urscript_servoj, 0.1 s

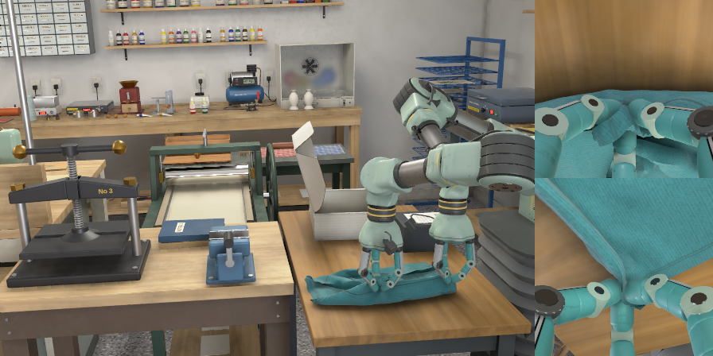R joints 120 1 -113 110 -87 64 50, 369 87 45, 3 12 -99, -85 -52 -8, 1, tips 0 -9 143, 8 4 142, -7 3 142. L joints 115 18 -120 90 -93 86 64, 535 107 48, 3 7 -100, 89 46 6, 3, tips 0 12 144, 8 -4 143, -7 -4 142. Torso joints 261. Base. Camera 852 1243 622, -7 -96 -27, -100 8 -3
servoj([2.0974, 0.0089, -1.9662, 1.9259, -1.5120, 1.1185, 0.8721]) # right
rq_move(253) # right
set_thumb([0.000, -0.009, 0.143]) # right
set_index([0.008, 0.004, 0.142]) # right
set_middle([-0.007, 0.003, 0.142]) # right
servoj([2.0111, 0.3212, -2.1020, 1.5647, -1.6262, 1.5033, 1.1116]) # left
rq_move(249) # left
set_thumb([0.000, 0.012, 0.144]) # left
set_index([0.008, -0.004, 0.143]) # left
set_middle([-0.007, -0.004, 0.142]) # left
set_torso([0.261])
set_base([0.000, 0.000, 0.0000])

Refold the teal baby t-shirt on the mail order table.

servoj([2.0894, 0.0685, -1.9669, 1.9786, -1.5379, 1.0749, 0.8970]) # right
rq_move(235) # right
set_thumb([0.000, 0.009, 0.132]) # right
set_index([-0.014, -0.008, 0.126]) # right
set_middle([0.015, -0.008, 0.125]) # right
servoj([2.0192, 0.2642, -2.1152, 1.5291, -1.6276, 1.5394, 1.1075]) # left
rq_move(235) # left
set_thumb([0.000, -0.006, 0.133]) # left
set_index([-0.016, 0.009, 0.125]) # left
set_middle([0.015, 0.008, 0.126]) # left
